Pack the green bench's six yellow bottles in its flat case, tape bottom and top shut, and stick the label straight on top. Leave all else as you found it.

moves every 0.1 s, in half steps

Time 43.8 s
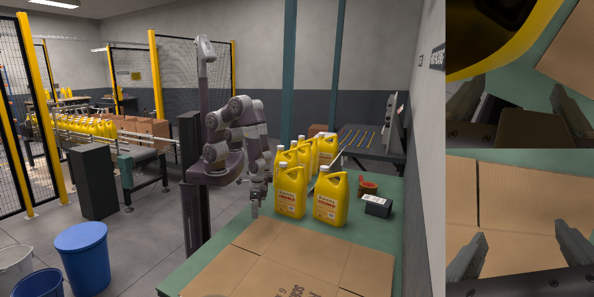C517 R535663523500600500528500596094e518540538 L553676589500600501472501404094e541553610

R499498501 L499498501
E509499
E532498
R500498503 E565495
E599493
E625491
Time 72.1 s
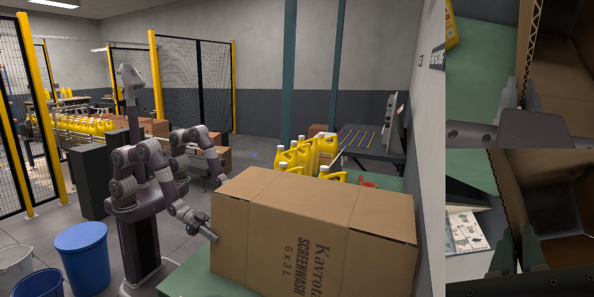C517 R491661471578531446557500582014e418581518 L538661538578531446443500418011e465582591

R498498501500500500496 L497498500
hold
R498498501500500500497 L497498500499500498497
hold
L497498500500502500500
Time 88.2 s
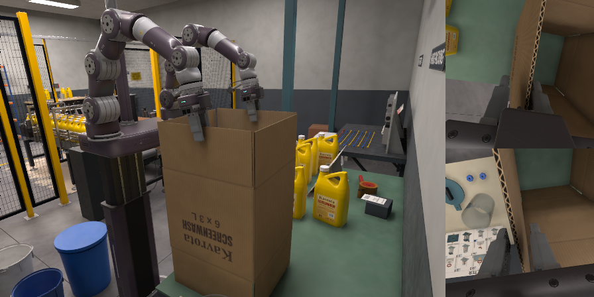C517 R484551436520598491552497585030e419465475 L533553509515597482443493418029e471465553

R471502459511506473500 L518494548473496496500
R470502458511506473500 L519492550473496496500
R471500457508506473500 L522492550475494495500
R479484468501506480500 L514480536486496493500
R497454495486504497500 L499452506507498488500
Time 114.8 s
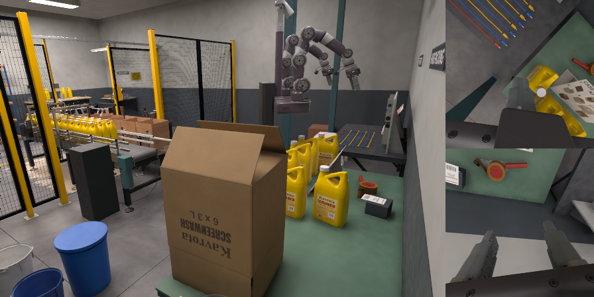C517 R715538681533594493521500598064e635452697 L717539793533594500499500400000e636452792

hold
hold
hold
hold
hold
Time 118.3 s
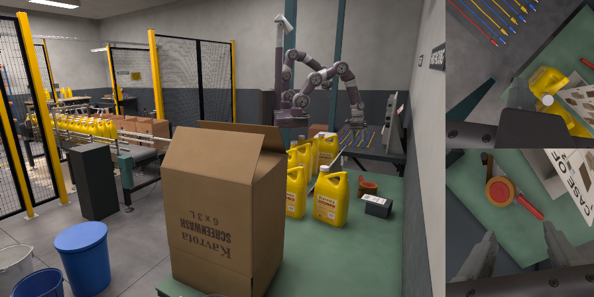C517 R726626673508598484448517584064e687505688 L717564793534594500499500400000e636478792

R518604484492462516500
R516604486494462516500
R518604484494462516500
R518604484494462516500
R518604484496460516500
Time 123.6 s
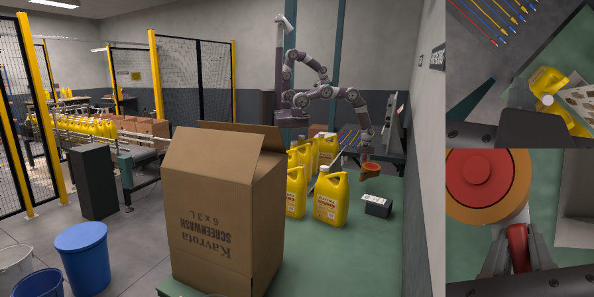C517 R735662665492597478406500535026e707544685 L717564793533594500499500400000e635478792

R498382500
R496382500
R494382502
R484384510
R472388518
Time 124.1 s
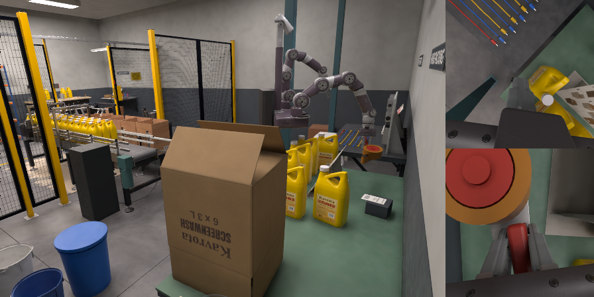C517 R734632666492597478406500535026e699519686 L717564793533594500499500400000e635478792

R458396528
R444404536
R430416540
R418430542
R404452536
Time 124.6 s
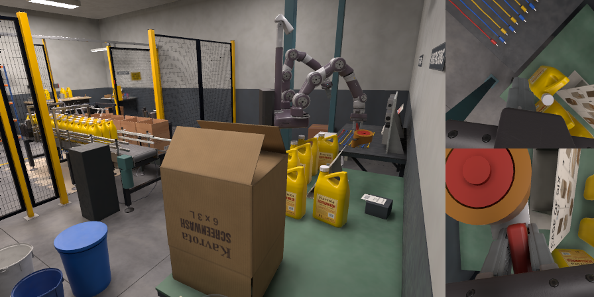C517 R719610675492597478406501535026e682498693 L717564793533594500499500400000e636478792

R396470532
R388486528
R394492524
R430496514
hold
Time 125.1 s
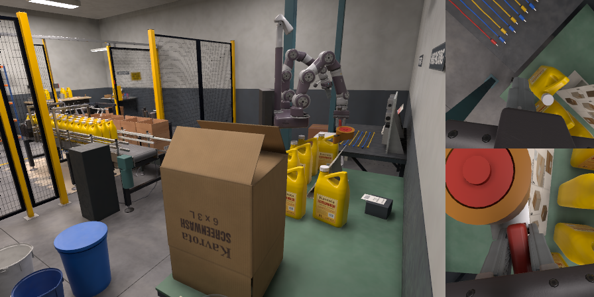C517 R694606682492597478406500535026e667488696 L717564793533594500499500400000e636478792

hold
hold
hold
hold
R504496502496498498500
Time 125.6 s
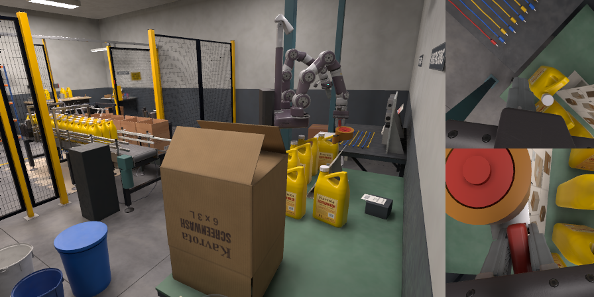C517 R694606682491597478406499535026e668489696 L717564793533594500499500400000e636478792

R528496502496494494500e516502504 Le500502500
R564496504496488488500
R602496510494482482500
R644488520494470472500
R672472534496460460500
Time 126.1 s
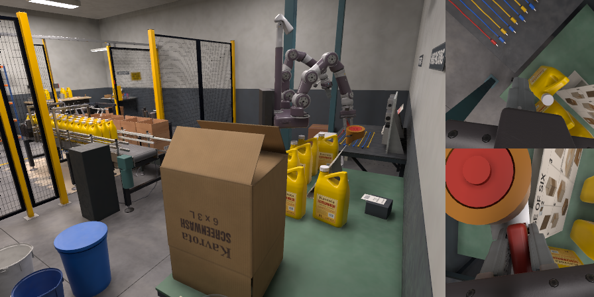C517 R715606684507597475403512521026e674491698 L717564793533594500499500400000e636478792

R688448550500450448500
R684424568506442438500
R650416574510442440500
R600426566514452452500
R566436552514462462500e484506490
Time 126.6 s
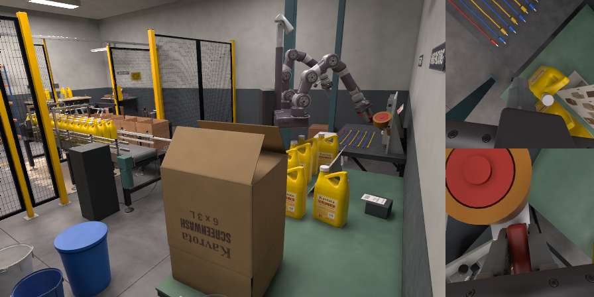C517 R756591700557582497419556480026e675494700 L717564793533594499499500400000e635478792

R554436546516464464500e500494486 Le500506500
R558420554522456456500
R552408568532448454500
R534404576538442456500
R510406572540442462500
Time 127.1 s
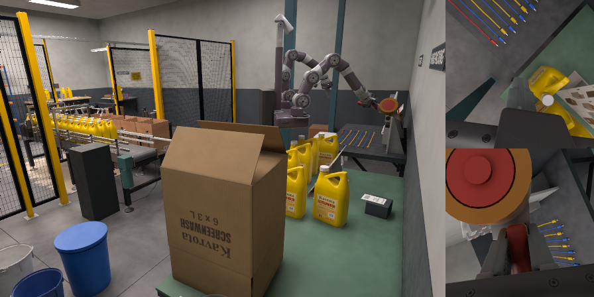C517 R769573716573553543456585470026e677493695 L717564793533594499499500400000e635479792

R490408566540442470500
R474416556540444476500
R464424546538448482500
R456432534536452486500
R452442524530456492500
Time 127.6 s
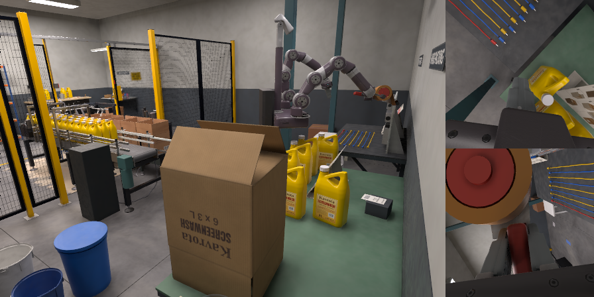C517 R763553730548518586485598487026e683498689 L717564793533594499499500400000e635479792

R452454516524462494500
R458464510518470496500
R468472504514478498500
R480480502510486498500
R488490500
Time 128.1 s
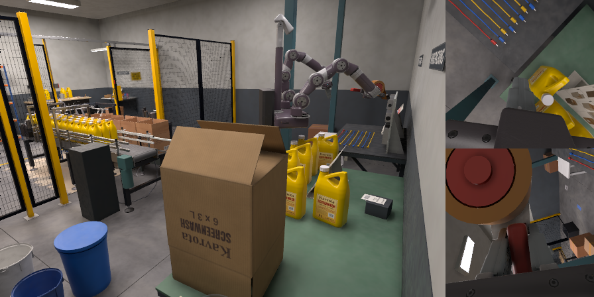C517 R755546732525504597488599498026e686501687 L717564793533594499499500400000e635479792

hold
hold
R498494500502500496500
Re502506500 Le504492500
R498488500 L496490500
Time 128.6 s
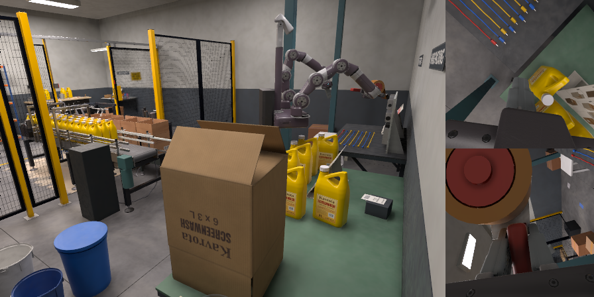C517 R754545732524503597489599500026e686502686 L717564793533594500499500400000e635478792

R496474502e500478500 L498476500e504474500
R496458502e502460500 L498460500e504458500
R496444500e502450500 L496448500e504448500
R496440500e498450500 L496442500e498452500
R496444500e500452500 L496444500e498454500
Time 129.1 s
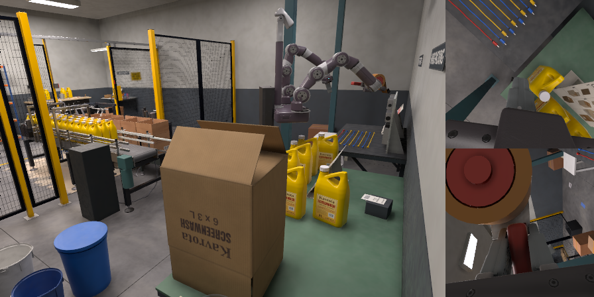C517 R754533732524503597489599500026e686492687 L717552793534594500499500400000e635468792

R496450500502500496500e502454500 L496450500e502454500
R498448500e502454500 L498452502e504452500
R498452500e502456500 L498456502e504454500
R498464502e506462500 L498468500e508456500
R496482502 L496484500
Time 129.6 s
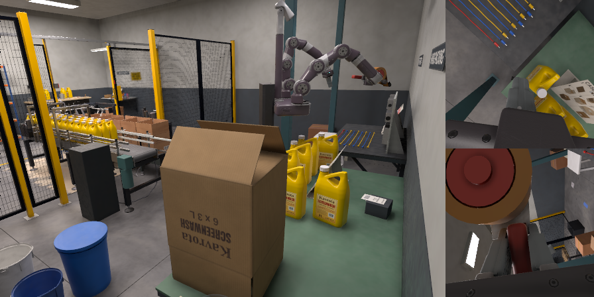C517 R754523732524502597489599500026e686480686 L717542793533594500499500400000e635456792

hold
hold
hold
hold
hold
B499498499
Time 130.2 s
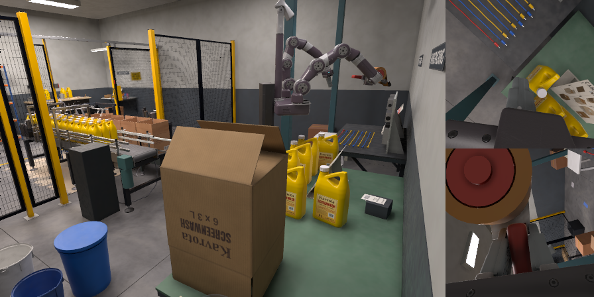C517 R754523732524502597489599500026e686479686 L717542793533594500499500400000e635456792

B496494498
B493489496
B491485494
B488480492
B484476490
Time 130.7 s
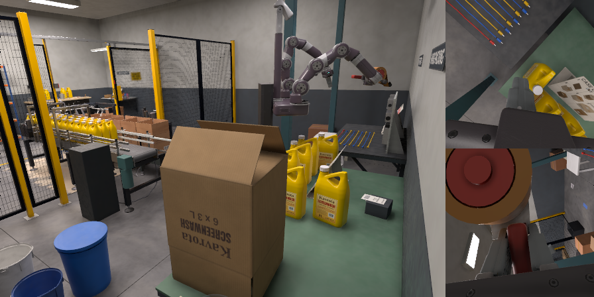C517 R750523724526503597489599500026e681479679 L714542785533594499498499400000e632455786

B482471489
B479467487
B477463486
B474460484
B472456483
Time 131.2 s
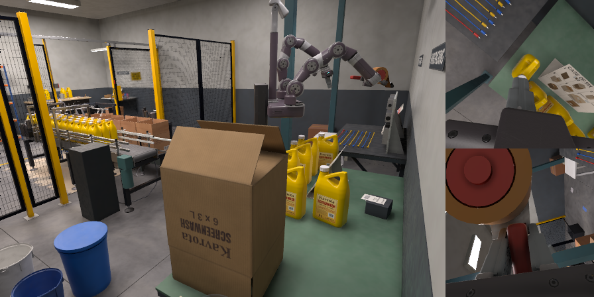C517 R738523700531502595489599501026e667479659 L705542763533594497493500400000e622455767

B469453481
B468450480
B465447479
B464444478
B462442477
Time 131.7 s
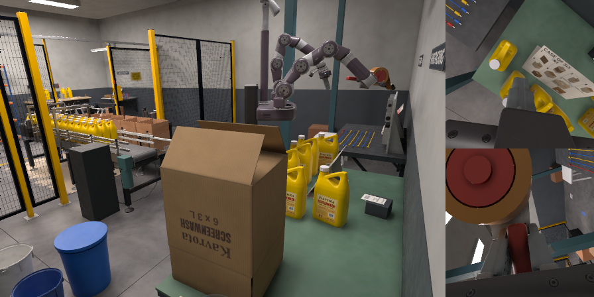C517 R716523665538502593489599502026e642479629 L688542730533594495485500401000e606455741

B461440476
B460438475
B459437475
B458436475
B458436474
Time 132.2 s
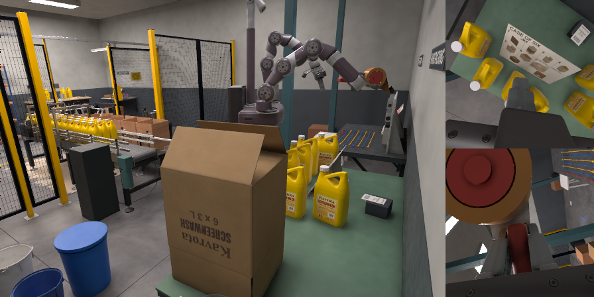C517 R686523624546502589490599503026e609479595 L664542691532594492477500403000e584455709

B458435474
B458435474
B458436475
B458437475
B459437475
